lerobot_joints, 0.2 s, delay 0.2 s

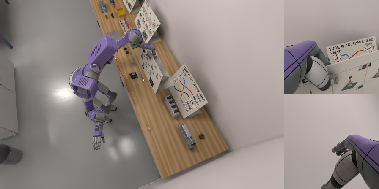R joints 26 14 39 139 -36 -59 43, 361 -562 197, 44 -76 -48, 3 -53 85, 96, tips 15 -12 123, 21 106 124, 4 106 125, -13 107 122. L joints 142 49 -62 107 72 -103 96, 528 182 409, 35 -37 -86, -80 -59 -7, 0, tips 15 -32 123, 21 -45 124, 5 -43 121, -12 -47 122. Torso joints 384. Base. Camera 702 -704 1514, -12 44 -89, 95 31 2
{"right_j1.pos": 26.3, "right_j2.pos": 13.8, "right_j3.pos": 38.5, "right_j4.pos": 138.7, "right_j5.pos": -35.8, "right_j6.pos": -59.2, "right_j7.pos": 43.5, "right_grip.pos": 100, "right_thumb_x.pos": 15.0, "right_thumb_y.pos": -12.1, "right_thumb_z.pos": 123.0, "right_index_x.pos": 21.1, "right_index_y.pos": 105.7, "right_index_z.pos": 124.2, "right_middle_x.pos": 4.0, "right_middle_y.pos": 106.4, "right_middle_z.pos": 125.3, "right_ring_x.pos": -12.5, "right_ring_y.pos": 106.8, "right_ring_z.pos": 121.6, "left_j1.pos": 141.9, "left_j2.pos": 49.0, "left_j3.pos": -62.5, "left_j4.pos": 107.2, "left_j5.pos": 72.5, "left_j6.pos": -103.4, "left_j7.pos": 96.0, "left_grip.pos": 0, "left_thumb_x.pos": 15.3, "left_thumb_y.pos": -32.5, "left_thumb_z.pos": 123.2, "left_index_x.pos": 20.9, "left_index_y.pos": -44.9, "left_index_z.pos": 123.8, "left_middle_x.pos": 4.7, "left_middle_y.pos": -43.4, "left_middle_z.pos": 121.0, "left_ring_x.pos": -12.4, "left_ring_y.pos": -46.8, "left_ring_z.pos": 121.8, "t1.pos": 384.3, "forward.pos": 0.0, "left.pos": 0.0, "turn_left.pos": 0.0}

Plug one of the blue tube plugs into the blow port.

{"right_j1.pos": 26.4, "right_j2.pos": 13.9, "right_j3.pos": 38.5, "right_j4.pos": 138.8, "right_j5.pos": -35.8, "right_j6.pos": -59.4, "right_j7.pos": 43.4, "right_grip.pos": 100, "right_thumb_x.pos": 14.9, "right_thumb_y.pos": -12.0, "right_thumb_z.pos": 123.1, "right_index_x.pos": 21.1, "right_index_y.pos": 105.6, "right_index_z.pos": 124.3, "right_middle_x.pos": 3.9, "right_middle_y.pos": 106.3, "right_middle_z.pos": 125.3, "right_ring_x.pos": -12.6, "right_ring_y.pos": 106.7, "right_ring_z.pos": 121.6, "left_j1.pos": 142.4, "left_j2.pos": 64.6, "left_j3.pos": -59.0, "left_j4.pos": 110.5, "left_j5.pos": 78.5, "left_j6.pos": -102.5, "left_j7.pos": 85.5, "left_grip.pos": 0, "left_thumb_x.pos": 15.7, "left_thumb_y.pos": -66.8, "left_thumb_z.pos": 107.1, "left_index_x.pos": 17.8, "left_index_y.pos": -25.3, "left_index_z.pos": 112.9, "left_middle_x.pos": 5.7, "left_middle_y.pos": -28.3, "left_middle_z.pos": 109.0, "left_ring_x.pos": -12.4, "left_ring_y.pos": -46.8, "left_ring_z.pos": 121.8, "t1.pos": 383.8, "forward.pos": 0.0, "left.pos": -0.2, "turn_left.pos": 0.0}
